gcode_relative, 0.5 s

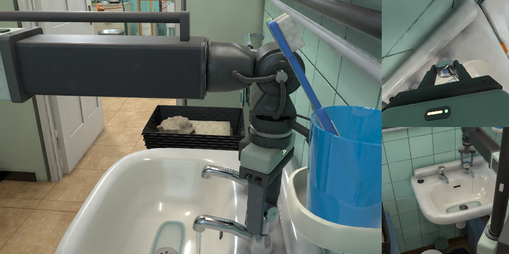R 577 548 129, 0 0 -100, 30 -95 0, 51. Camera 879 150 508, -72 57 -40, 62 78 0

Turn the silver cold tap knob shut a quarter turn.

G91 G1 X0.3 Y-0.7 Z0.0 A0.0 B0.0 C-19.9 S45.4
